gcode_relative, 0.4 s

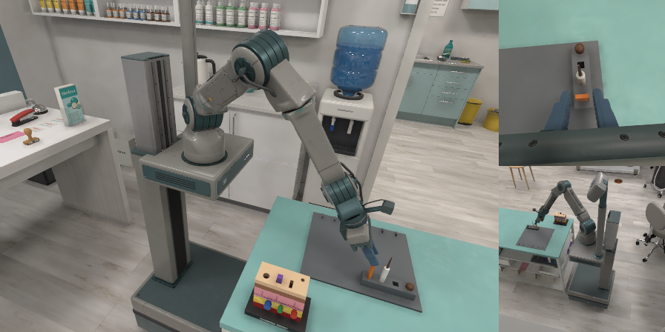R 656 -156 109, 57 3 -82, 5 -100 0, 29. Base. Camera 515 -763 666, -30 81 -50, 93 37 5

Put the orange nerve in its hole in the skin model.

G91 G1 X8.0 Y0.6 Z-26.3 A0.4 B0.3 C-0.8 S28.8
